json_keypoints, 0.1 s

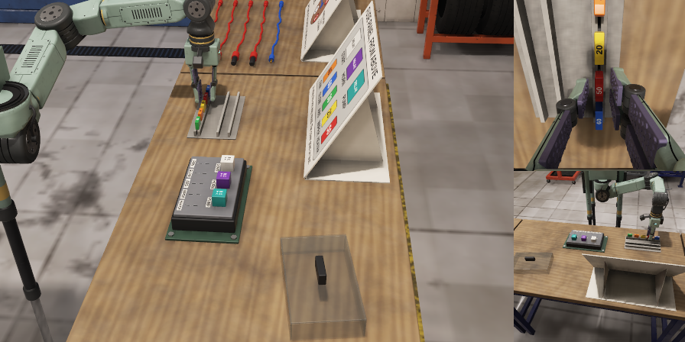R 635 323 925, 0 0 -100, -99 11 0, 24. Base. Camera 771 -1219 1757, 0 82 -58, 100 -1 -2
{"arm": {"points": [635.5, 322.4, 1044.9, 657.0, 320.6, 924.7, 612.9, 325.3, 925.0]}, "base": [0.0, 0.0, 0.000]}

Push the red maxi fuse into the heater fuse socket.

{"arm": {"points": [635.3, 322.5, 1043.0, 657.0, 320.7, 923.0, 612.9, 325.4, 923.1]}}
